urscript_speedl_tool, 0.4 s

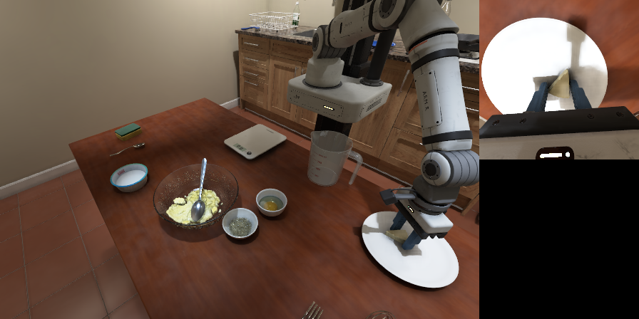R 391 513 327, 0 100 0, -6 0 100, 39. Camera 532, -2 62 79, 100 3 0

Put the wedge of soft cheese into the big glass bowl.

speedl(in_tool([0.000, 0.000, 0.000, 0.00, 0.00, 0.00]), a=5)
rq_move(174)
